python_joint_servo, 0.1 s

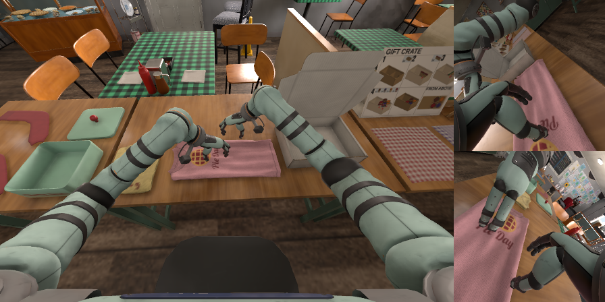R joints 58 24 -33 83 91 -90 -1, 545 -21 83, 0 0 -100, 29 96 0, 56, tips 13 5 104, 17 74 105, 3 73 105. L joints 44 31 -33 112 88 -97 19, 440 38 83, -1 0 -100, -32 95 1, 55, tips 13 -5 104, 18 -74 106, 4 -73 105. Torso joints 230. Base. Head 0 47. Camera 145 0 543, 57 0 -82, 0 -100 0
right.servo_j([1.006, 0.424, -0.577, 1.440, 1.595, -1.578, -0.010])
right.gripper.move(0.056)
right.move_thumb(0.013, 0.005, 0.104)
right.move_index(0.017, 0.074, 0.105)
right.move_middle(0.003, 0.073, 0.105)
left.servo_j([0.776, 0.533, -0.580, 1.950, 1.538, -1.696, 0.331])
left.gripper.move(0.055)
left.move_thumb(0.013, -0.005, 0.104)
left.move_index(0.018, -0.074, 0.106)
left.move_middle(0.004, -0.073, 0.105)
torso.move(0.230)
base.move(0.000, 0.000, 0.000)
head.move(0.000, 0.821)

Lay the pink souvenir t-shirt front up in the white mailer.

right.servo_j([1.038, 0.387, -0.584, 1.355, 1.677, -1.609, -0.160])
left.servo_j([0.790, 0.511, -0.602, 1.921, 1.595, -1.691, 0.223])
left.gripper.move(0.056)
